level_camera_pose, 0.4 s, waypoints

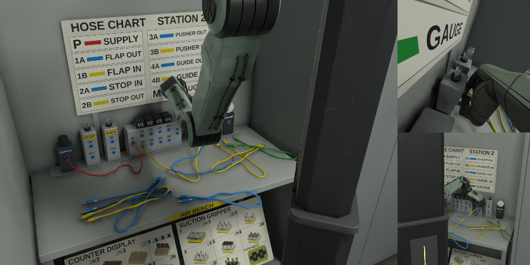R -11 644 1300, -10 96 25, 93 0 37, 0, tips 18 45 129, 24 68 133, 8 54 76, -14 52 67. Base. Camera 733, 0 46 89, 100 0 0
R497661575490596525593500537000t500500500i500500500m500500500r500500500 B500500500

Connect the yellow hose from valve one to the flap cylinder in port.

R495661575490596525592500538000t509527482i507471478 B500500499
